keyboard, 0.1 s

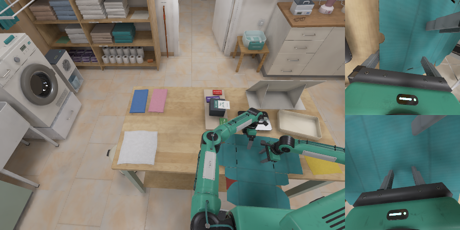R 518 1073 420, -25 97 4, 12 -1 99, 50. L 445 1064 526, -5 91 -42, -11 -42 -90, 110. Base. Camera 1988, -4 81 58, 100 5 0

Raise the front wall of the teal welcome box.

R> f1
